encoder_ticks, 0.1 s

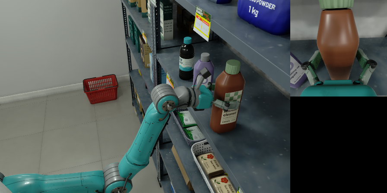R joints 45 70 86 0 -77 0, 911 -604 1452, 69 -70 -18, -71 -71 0, 96. Camera 201 -732 1971, 67 44 -60, 51 -86 -6
2556,2849,3029,2043,1177,2048,96

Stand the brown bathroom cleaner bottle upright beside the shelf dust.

2555,2837,3071,2042,1147,2048,96
